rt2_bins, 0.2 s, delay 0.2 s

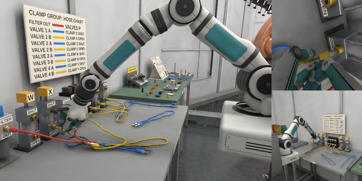R 752 203 49, 51 6 -86, 38 -91 16, 23, tips 0 -16 147, -20 7 93, 16 21 146, -10 13 147, 12 4 124. Base. Camera 159 806 393, 40 -89 -22, -91 -41 1

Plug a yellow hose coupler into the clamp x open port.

0 128 128 128 128 128 128 234 128 135 128 128 128 128 128 128 128 132 122 127 128 128 128 128 128 128
